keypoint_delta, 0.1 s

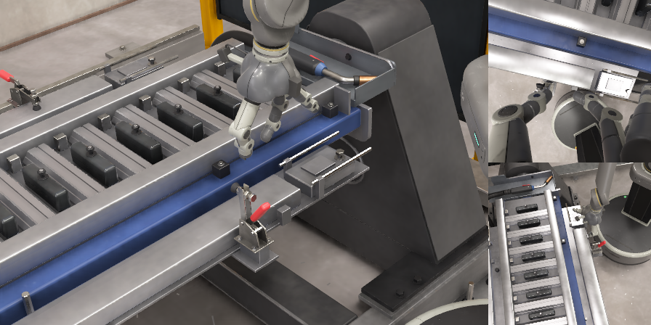R -17 789 1246, -13 98 12, 61 -1 79, 38, tips 0 -45 176, 30 124 157, 0 16 178, -30 124 157. Camera 943, -3 56 83, 100 6 0

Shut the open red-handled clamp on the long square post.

R500497449503500508489501492t500506500i500500500m500494500r500500500
